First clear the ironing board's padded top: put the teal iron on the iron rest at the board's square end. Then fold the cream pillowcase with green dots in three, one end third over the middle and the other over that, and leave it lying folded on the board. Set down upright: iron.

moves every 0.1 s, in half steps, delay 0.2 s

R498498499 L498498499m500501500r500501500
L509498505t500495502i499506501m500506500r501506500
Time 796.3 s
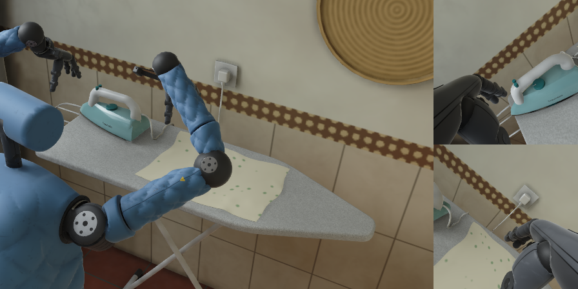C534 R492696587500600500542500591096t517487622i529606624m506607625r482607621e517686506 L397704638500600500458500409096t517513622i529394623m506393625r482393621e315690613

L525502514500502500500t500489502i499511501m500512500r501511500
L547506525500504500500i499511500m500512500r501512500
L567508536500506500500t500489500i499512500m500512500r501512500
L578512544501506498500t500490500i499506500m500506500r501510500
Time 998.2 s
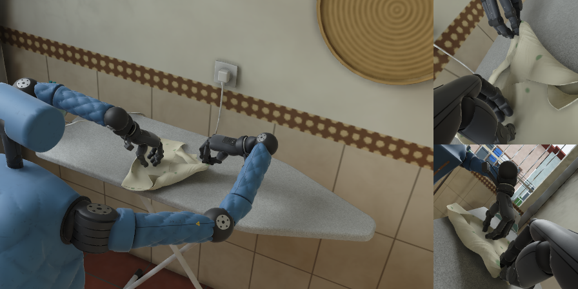C534 R516744592458588523418453532000t511540623i523546623m506553626r487548621e523740515 L470754600496600507414500449008t517462621i525438623m506437623r486439621e375701608

L496504499i501494502
Lt500504501i501493502r500499500
hold
L497506500t500503501i501492502
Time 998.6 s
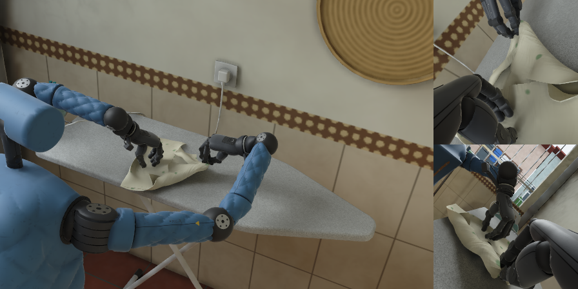C534 R516744592458588523418453532000t511540623i523546623m506553626r487548621e523739515 L470754600496600507414501450017t517470623i525438624m506434624r486434621e375701608

Li501491502
Lt500504501i501490502
hold
R500498497 Lt500505500i501489502
R504504495502500501500 Lt500505501
R509510492503498503500 Li501489503
R512512492503498503500 Lt500505501i501488503
R512512492503498503500
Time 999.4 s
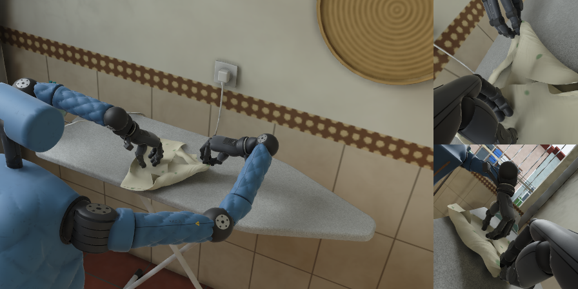C534 R517745592458588523418452532000t511540623i523546623m506553626r487548621e523740515 L470754600496600507414500450018t517471623i525437624m506434624r486434621e375701608

R512512492503498503500 Lt499506501i501487502
R512510492503498503500 Li501487502
R513510490502498504500 L497506500i501487502
R511510491502498504500 L497506500t499502500
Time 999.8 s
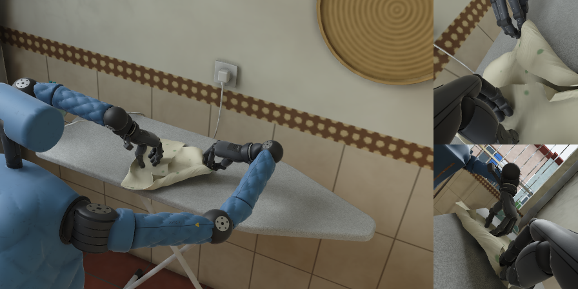C534 R520748590455586524419450529000t510540623i523546623m506553626r487548621e523741515 L470754600497600507414501450023t517474624i525436625m506434624r486434621e375701608

Lt499501500
hold
L496506502t500498500i501494501
Lt501497500i500495501
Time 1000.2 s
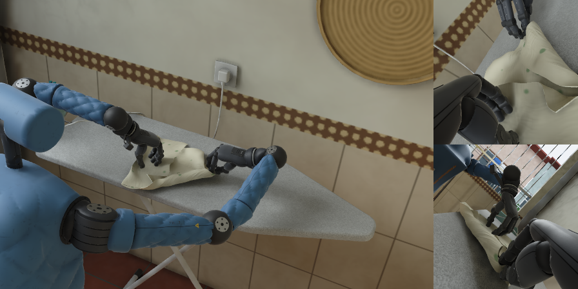C534 R522750589453585525420447528000t510540623i523546623m506553626r487548621e523742515 L470754600497600507414501450027t516475624i526430625m506434624r486434621e375701608

Li500496501
R498494499
R497478503497502497500e501482508 L497506500i500497500
R493464508494504495500e501474511 Li500498500
R489456509494506495500 Li500498500
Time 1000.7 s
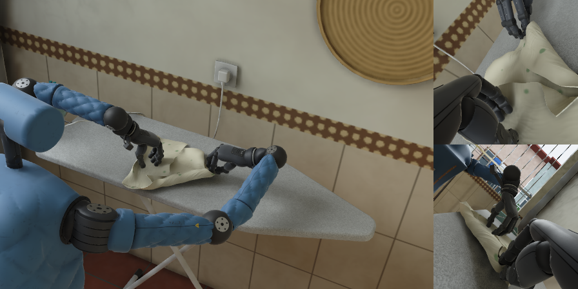C534 R522750589453585525420447528000t510540623i523546623m506553626r487548621e523742515 L470754600497600507414501450024t517473624i526431626m506434624r486434621e375701608

R485456511494508495500 Li500499500
R481456513494508492500 Li500500501
R478456516494508492500 Lt500499499
R476458519495508490500 Li500501500
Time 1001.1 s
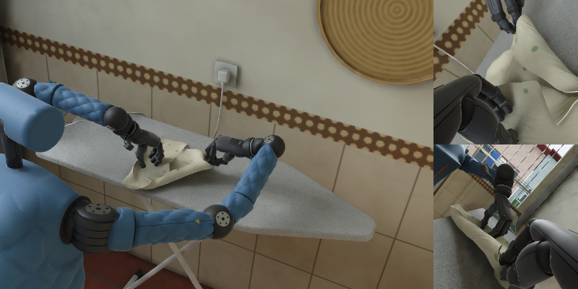C534 R520743591457587523419451534000t510540623i523546623m506553626r487548621e523737516 L470754600497600507414501450024t517473624i526431625m506434624r486434621e375701608

R473460519497510492500 Li500501500
R470460522495512490500 Li500502499
R470462522495512490500 L494504500
R480476511
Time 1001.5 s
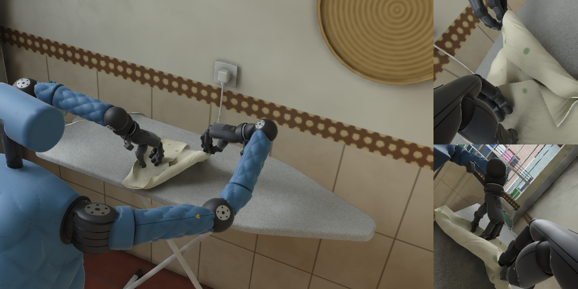C534 R516734595464591522419458541000t511541623i523546623m506553626r487548621e523733518 L470754600497600507414501450022t517472623i525432625m506434624r486434621e375701608

Li500503500
R498496499 L496506499
R497496500 Li500504500
hold
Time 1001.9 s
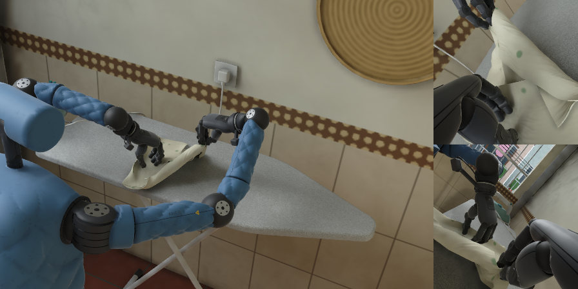C534 R513730598469593521419463546000t511541623i523546623m506553626r487548621e523731519 L470754600497600507414501450022t517472623i525432625m506434624r486434621e375701608

Li500504499
hold
Li500504499
Li500504499
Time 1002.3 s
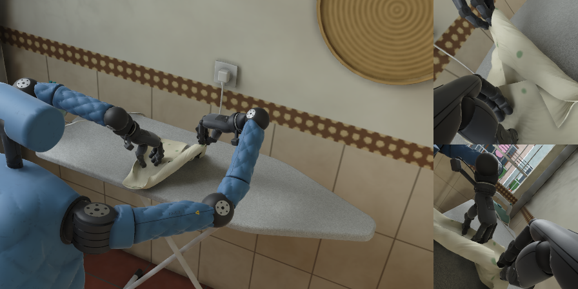C534 R513730599469593522419462546000t511541623i523546623m506553626r487548621e523731520 L470754600497600507414501450022t517472623i525433625m506434624r486434621e375701608

Li500505499
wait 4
R508514488502498504500
R518530479505494507500
R520538477505492507500
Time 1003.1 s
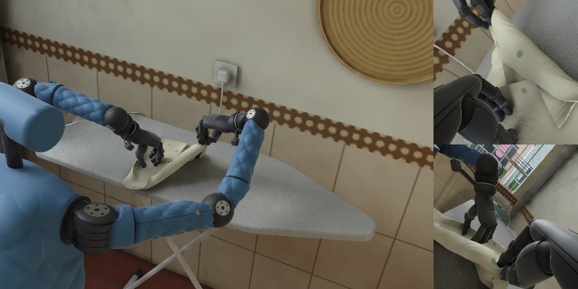C534 R513730599469593521419462546000t511541623i523546623m506553626r487548621e523731520 L470754600497600507414501449021t517472623i525434625m506434624r486434621e375701608

R517538480503494508500e502518489
R514540481503494508500e502518486
R511544481505494507500
R508544481503494505500 Lt500500501
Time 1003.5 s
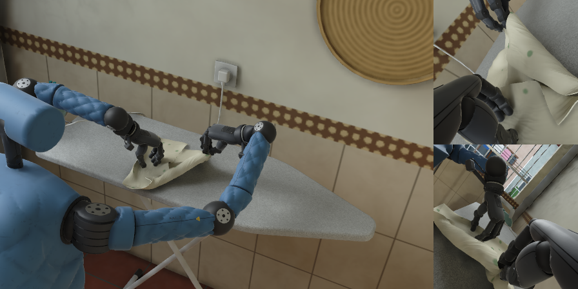C534 R517738594463590523420456541000t511540623i523546623m506553626r487548621e524735516 L470754600497600507414501449021t517472623i525435625m506434624r486434621e375701608

R507542482503494505500
R505534485502496504500
R503522490500498503500
R498508496t508521492i499492496m500492496r500502500
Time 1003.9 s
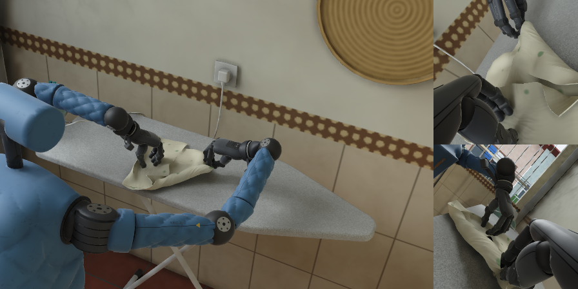C534 R519748591457587524420451536000t511540623i523546623m506553626r487548621e524741512 L470754600497600507414501449020t517472624i525435624m506434624r486434621e375701608

R493502499t507510497i500500499m500496497r500504500 Li500502500
Rt506495501i501512502m500505499r499508499 Lt500501500
Rt507492501i502517502m500507499r499509500 Li500501500
Rt507492500i501515500m500507498r499509500 Lt499502500
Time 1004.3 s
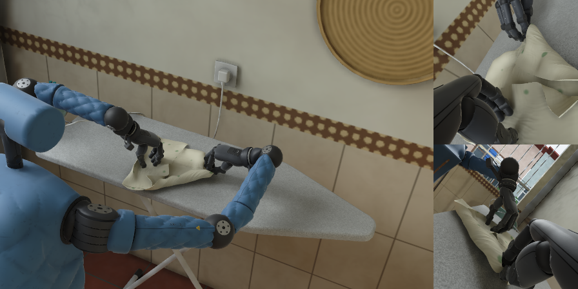C534 R519751590456587524421450535000t511541623i523547623m506554626r487550621e524742511 L470754600496600507414501449020t517471624i525436624m506434624r486434621e375701608

Rt502495500i501506500m500504500
Rt500499500i500500499m500501500
Rt499497500i500501500m500502500r500504500 Lt500501500
Rt499498500m500502500 Lt501500500i500499500
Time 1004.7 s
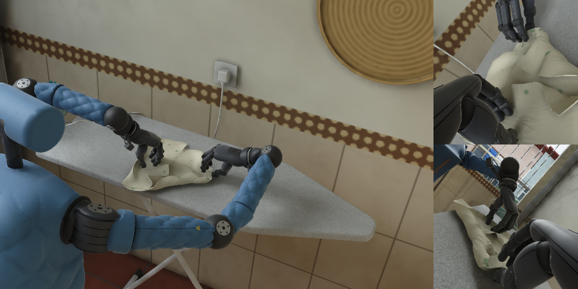C534 R519751590456587523421450535013t518532624i525563624m506561624r486560621e524742511 L470754600497600507414501449021t516472624i525436625m506434624r486434621e375701608

Rt499497500i500502501m500503501r500503500
R503496497t500497500i500503501m500504501r500504500
R507492495t500497500i500502500m500503500r500503500 Lt500499500
R509488492t500495500i500504500m500504500r500504500 L496506499
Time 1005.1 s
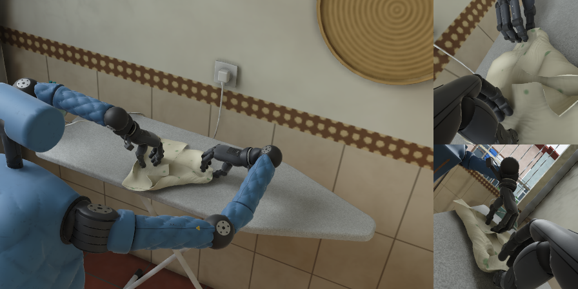C534 R519751590456587523421450535017t517530624i525564625m506563625r486564621e524742511 L470754600497600507414501449021t517473624i525435624m506434624r486434621e375701608

R513484490t500498500i500502500m500501500r500501500
R513476490498504496500t500495500i500505500m500505500r500505500
R508468491495508493500t500499500i500502500m500502500r500502500
R503460490489514488500t500495500i501505500m500505500r500505500 Li500499501
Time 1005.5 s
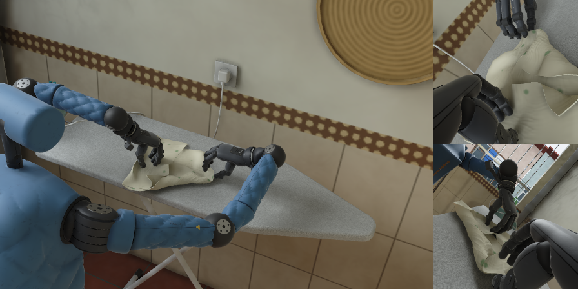C534 R522749588456587523421450535025t517526624i525567625m506568625r486568621e524741512 L470754600497600507414501450021t517472624i525435624m506434624r486434621e375701608

R501452490486520485500t500498500i500501500m500501500r500501500
R499452489485522484500t500494500i501505500m500505500r500505500 Lt501499499i500498501
R495456490486522483500t500498500i500501500m500501500r500501500
R489464491489520482500t500494500i501506500m500506500r499506500
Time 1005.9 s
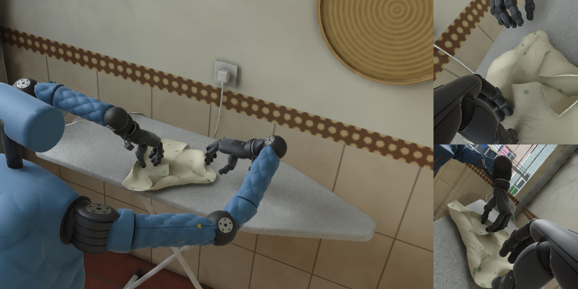C534 R524742586465591521421459546033t517522624i526572625m506572625r485572621e526736509 L470754600497600507414501450021t517472624i525435625m506434624r486434621e375701608

R482470490490518484500t500499500i500502500m500502500r500501500e506480481 Lt500501500
R475474489490518484500t500494500i501506500m500506500r499506500e505480478
R468476488490520484500t500498500i500501500m500501500r500501500 Li500497500
R458478488490520484500t500494500i501505500m500505500r499506500
